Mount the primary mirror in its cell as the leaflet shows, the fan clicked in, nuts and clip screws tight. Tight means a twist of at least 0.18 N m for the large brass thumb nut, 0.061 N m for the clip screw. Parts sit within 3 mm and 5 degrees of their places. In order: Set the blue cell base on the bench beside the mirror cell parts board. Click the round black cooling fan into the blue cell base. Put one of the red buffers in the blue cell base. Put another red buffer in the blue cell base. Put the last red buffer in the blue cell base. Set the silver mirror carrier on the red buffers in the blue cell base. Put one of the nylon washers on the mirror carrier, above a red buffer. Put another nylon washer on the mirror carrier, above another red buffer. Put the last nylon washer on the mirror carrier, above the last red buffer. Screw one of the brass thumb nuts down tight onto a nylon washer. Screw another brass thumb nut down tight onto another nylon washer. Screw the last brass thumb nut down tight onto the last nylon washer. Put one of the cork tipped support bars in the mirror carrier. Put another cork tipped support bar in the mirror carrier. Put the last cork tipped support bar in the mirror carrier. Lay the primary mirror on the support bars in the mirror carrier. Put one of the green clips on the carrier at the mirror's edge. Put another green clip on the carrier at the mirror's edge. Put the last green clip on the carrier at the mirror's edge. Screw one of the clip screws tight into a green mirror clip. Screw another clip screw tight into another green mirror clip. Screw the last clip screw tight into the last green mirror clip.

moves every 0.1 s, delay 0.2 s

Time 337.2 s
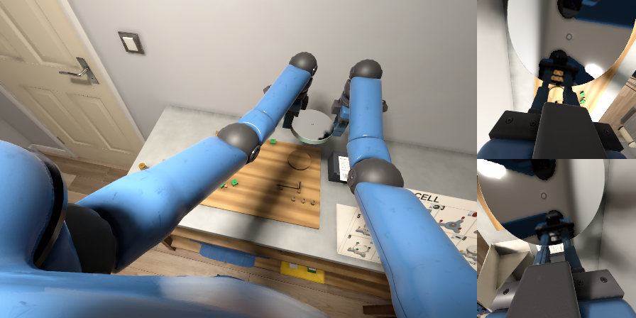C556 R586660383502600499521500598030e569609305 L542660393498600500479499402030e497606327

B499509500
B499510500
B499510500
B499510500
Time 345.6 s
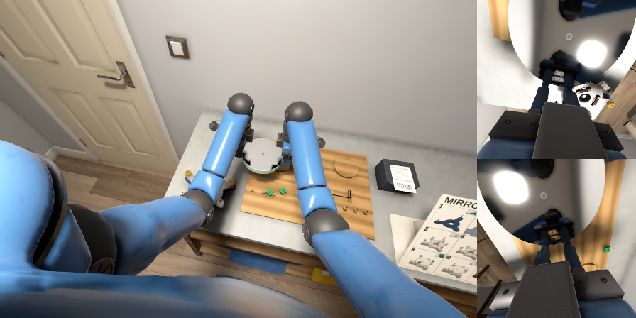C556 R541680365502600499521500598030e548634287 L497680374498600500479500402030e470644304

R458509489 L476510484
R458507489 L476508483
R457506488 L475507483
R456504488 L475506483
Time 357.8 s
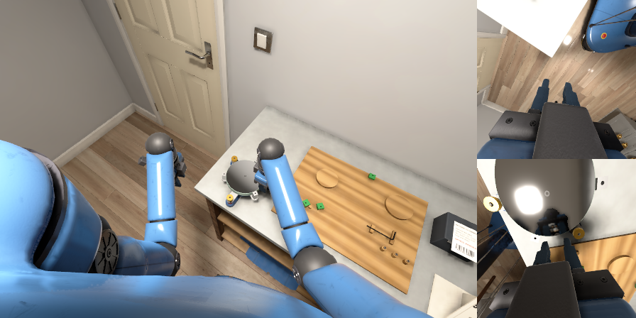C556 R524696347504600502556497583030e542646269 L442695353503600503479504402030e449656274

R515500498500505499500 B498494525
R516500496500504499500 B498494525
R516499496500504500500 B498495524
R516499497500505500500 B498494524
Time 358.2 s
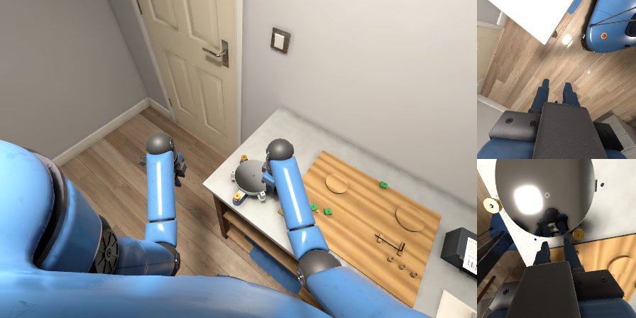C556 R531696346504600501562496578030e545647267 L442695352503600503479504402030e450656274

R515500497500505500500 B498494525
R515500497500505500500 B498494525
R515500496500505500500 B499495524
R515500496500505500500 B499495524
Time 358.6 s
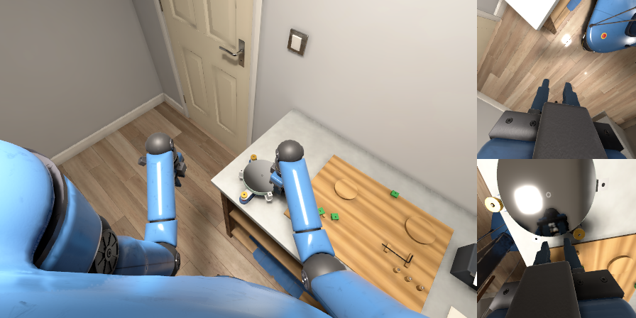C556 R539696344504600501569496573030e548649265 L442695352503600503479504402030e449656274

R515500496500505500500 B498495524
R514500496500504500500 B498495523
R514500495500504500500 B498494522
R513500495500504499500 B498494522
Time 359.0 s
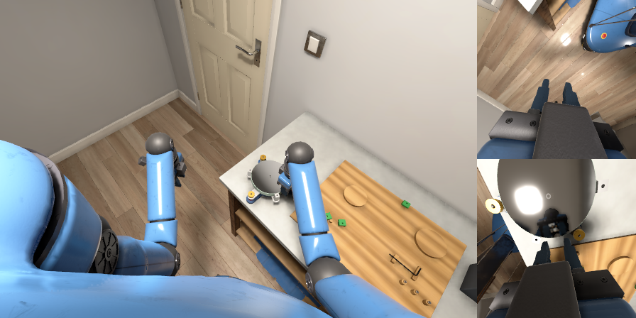C556 R545696343504600501573496568030e550649263 L442695352503600503479504402030e450656274

R514499495500504499500 B498495522
R513499495500504500500 B499495522
R512500495500504500500 B499495521
R512500495500504500500 B499496521
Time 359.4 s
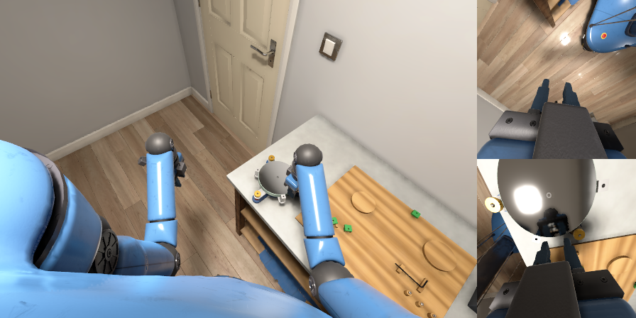C556 R551696341504600501577496563030e551650262 L442695353503600503479504402030e449656274

R512500495500504500500 B498496520
R511500495500504500500 B498495519
R511500494500504500500 B499495518
R511499494500504500500 B499496518
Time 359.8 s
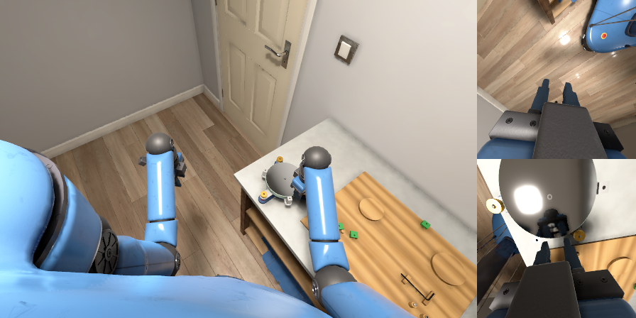C556 R556696338504600501581496559030e553651259 L442695352503600503479504402030e450656274

R510500495500504500500 B499496517
R509500496500503500500 B499496517
R508500495500503500500 B499497516
R508500495500503500500 B499497515
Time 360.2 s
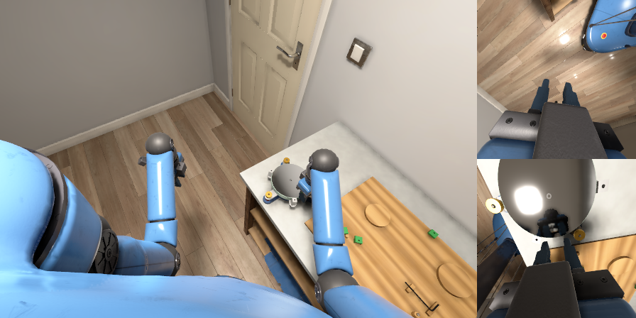C556 R561696336504600501584496554030e554652257 L442695353503600503479504402030e449656274

R507500495500502499500 B499497514
R507499496500502500500 B499497513
R507500496500503500500 B499497512
R507500496 B499497511
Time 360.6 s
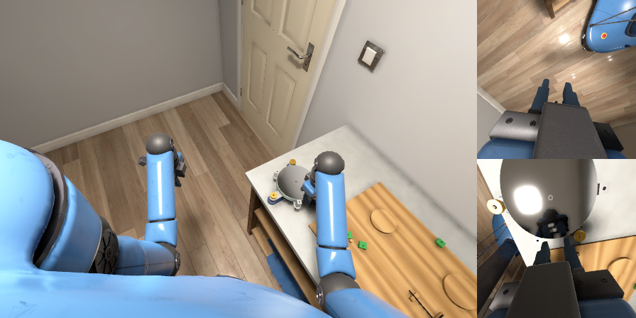C556 R564696334505600500586496550030e556653256 L442695353503600503479504402030e450656274

R506500496500502500500 B499498510
R505500497500502500500 B499498509
R504500497500502500500 B499498509
R504499497 B499498508
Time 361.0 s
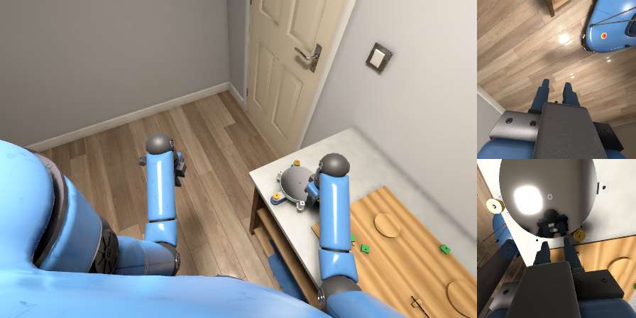C556 R567696332504600500588496547030e556653254 L442695353503600503479504402030e449656274

R503499498500501500500 B500499506
R503500498 B500499505
R503500499500501500500 B500499505
R502500499 B500499504
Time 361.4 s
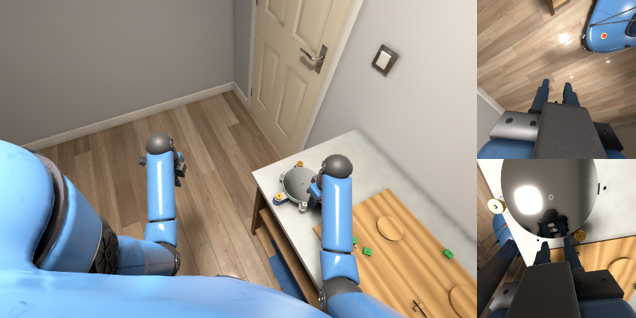C556 R569696331504600500589496545030e557653254 L442695353503600503479504402030e449656274

hold
B499500501
hold
hold
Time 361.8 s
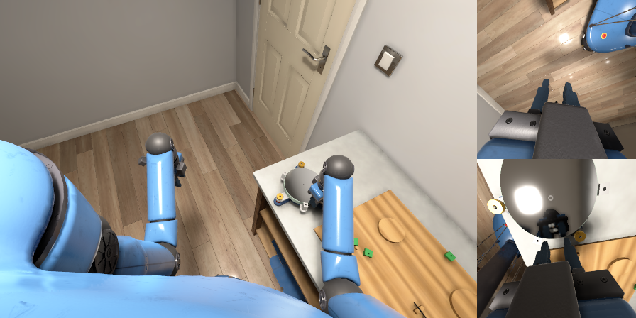C556 R569696331504600500589496545030e557653253 L442695352503600503479504402030e449656274

hold
hold
R506499495500503500506
R513498488500507500500
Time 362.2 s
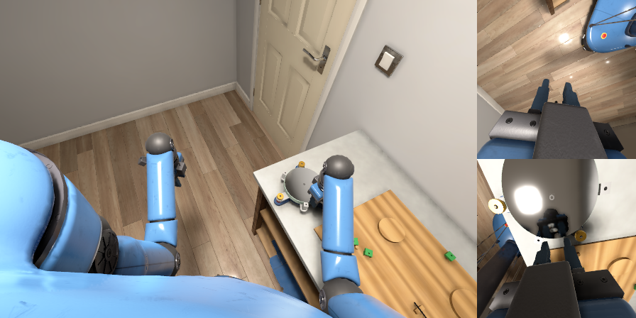C556 R569696331504600500589496545030e557653253 L442695353503600503479504402030e449656274

R521498479500511501500
R528498472500515501500
R532499468500518501500
R534500468500519501500
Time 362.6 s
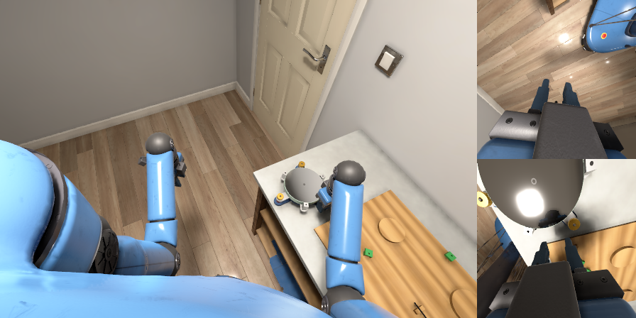C556 R576695324503600500594497533036e558654249 L442695352503600503479504402030e449656273

R535503468500519501500
R534505468500518500500
R534507468500519500500
R534510468500519500500
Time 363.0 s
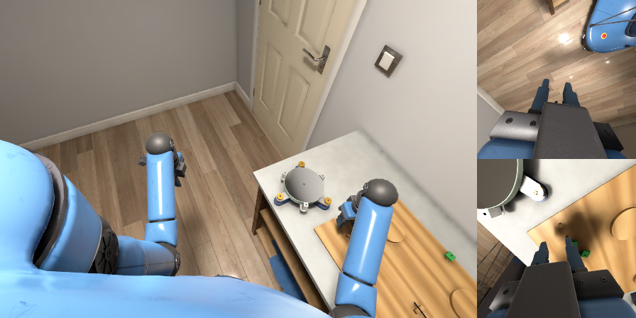C556 R591696310501600500600499505036e559656240 L442695353503600503479504402030e449656274

R531514470500518500500
R527517474501517500500
R520517482501513500500
R512514489500508500500
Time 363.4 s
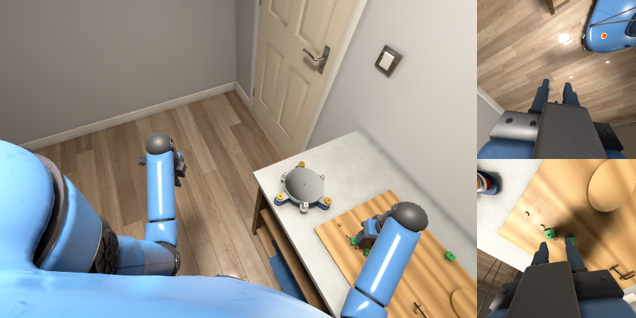C556 R605701297500600500597500476036e558657234 L442695353503600503479504402030e449656274

R505508495
hold
R500500500
R500500500
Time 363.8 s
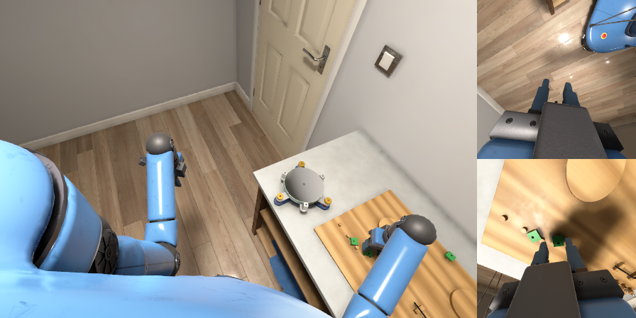C556 R610706292500600501594500466036e558657232 L442695353503600503479504402030e449656274

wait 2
R500500500500501500500
hold
R500500500500500500500
hold
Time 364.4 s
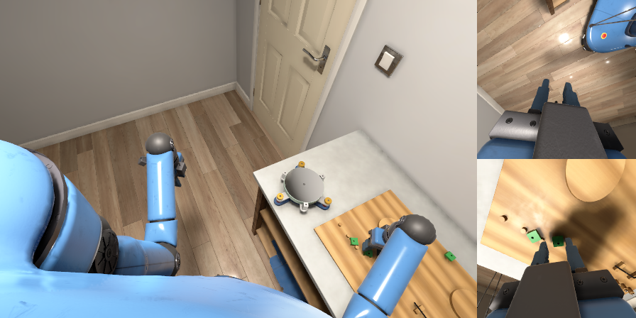C556 R610706292500600501594500466036e558657232 L442695352503600503479504402030e449656274

R500500499
R500506497500502500500
R501512496499504500500
R500512497
R500509499500501500500
R500507500
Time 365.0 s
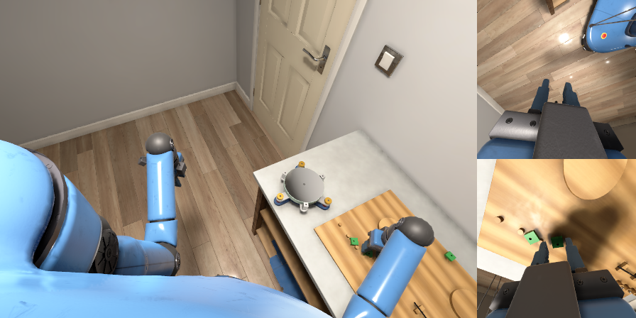C556 R610709291500600500593500463036e557657232 L442695353503600503479504402030e449656274

R500505500
hold
hold
R500500500500500500464
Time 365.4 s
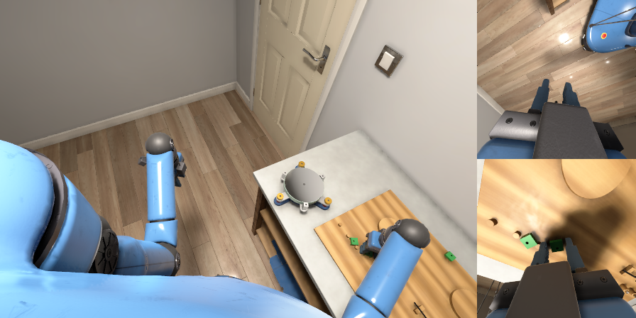C556 R610712291500600500593500462036e557657231 L442695353503600503479504402030e449656274

hold
hold
hold
hold
hold
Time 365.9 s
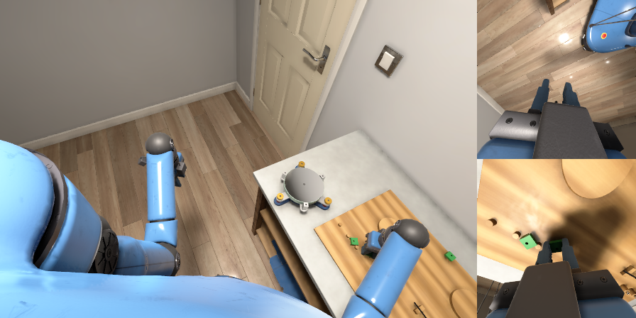C556 R610713291500600500593500462023e557657231 L442695353503600503479504402030e449656274

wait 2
R498490501
R493480505500499500500
R482474513500497500500
R472472522500496500500
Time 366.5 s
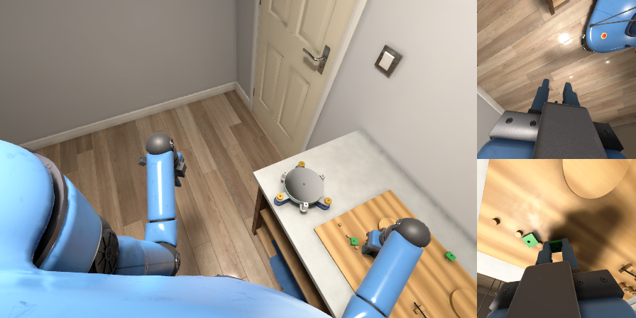C556 R610709292500600500593500463023e557657231 L442695353503600503479504402030e449656274

R464475528500494500500
R459481531500493501500
R457487533500493501500
R457490534500493501500
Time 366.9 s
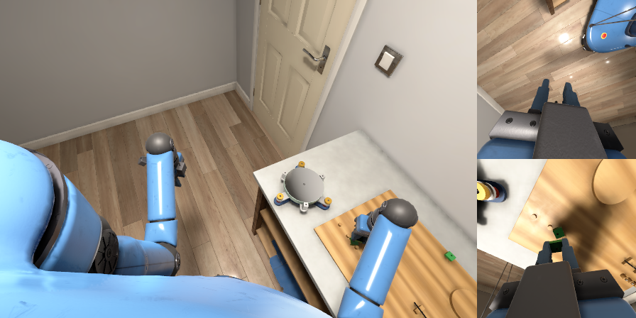C556 R594698304501600500596499471023e557657235 L442695353503600503479504402030e449656274

R457493534500493501500
R457495534500492501500
R457497533500492501500
R459498532501493501500
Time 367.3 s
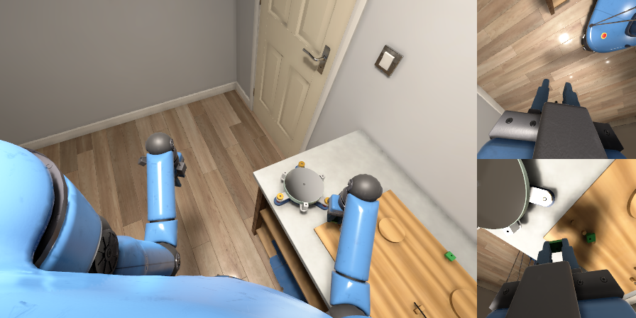C556 R575694318501600499598499482023e557656243 L442695353503600503479504402030e449656274

R468499525501495501500
R478500517500497500500
R488500509500498500500
hold
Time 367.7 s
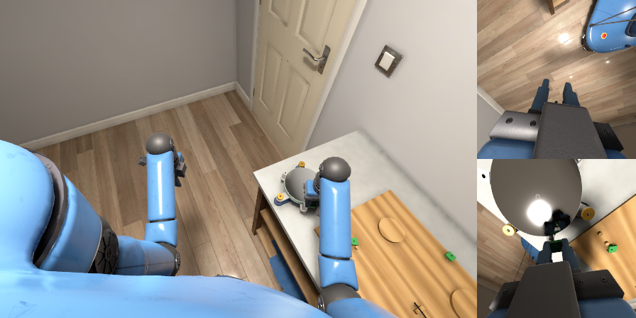C556 R562694328500600500599500489023e556654250 L442695352503600503479504402030e450656273

hold
hold
hold
hold
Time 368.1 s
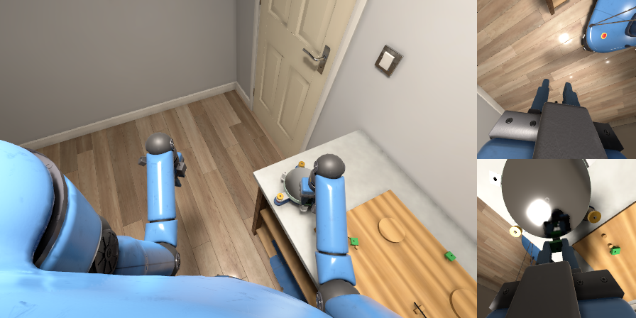C556 R560694330500600500600500491023e555654253 L442695353503600503479504402030e449656274

hold
R500503501
R500507501
R499506501
R499505500
R500505500
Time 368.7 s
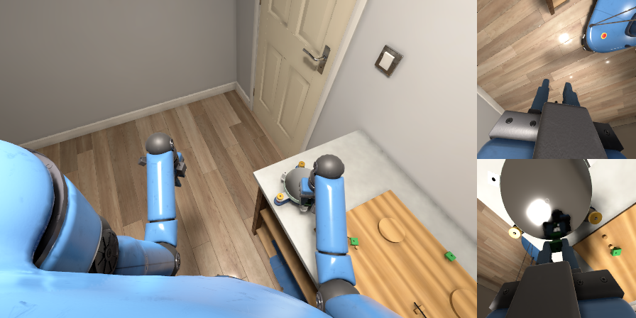C556 R560696331500600500600500491023e555654253 L442695353503600503479504402030e449656274

R500505500
hold
hold
hold
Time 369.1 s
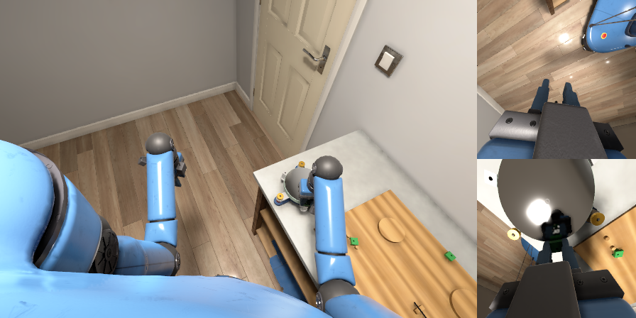C556 R560697331501600500600499491023e555654253 L442695353503600503479504402030e450656274

hold
hold
hold
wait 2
R500501500
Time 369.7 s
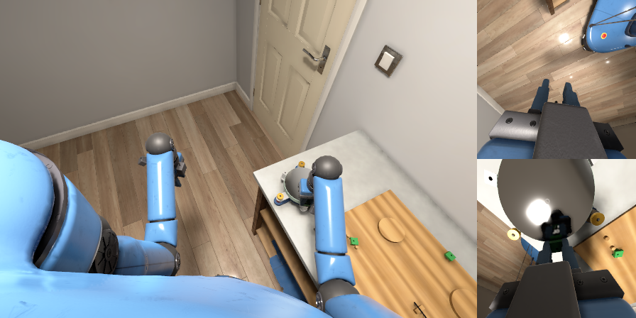C556 R560697331501600500600499491023e555654253 L442695353503600503479504402030e449656274

R500498500
hold
R501498500
R501500500
R500502500
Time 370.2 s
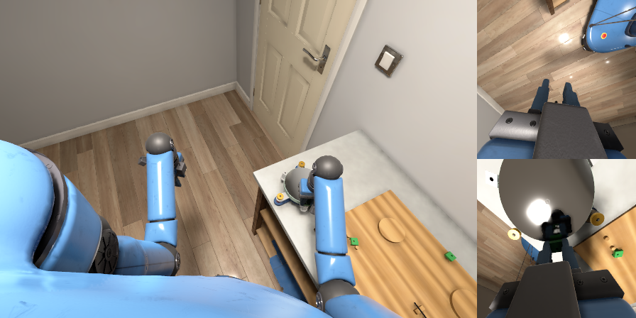C556 R560696331500600500600500491023e555654252 L442695352503600503479504402030e449656273

R500504500
R500504500
hold
hold
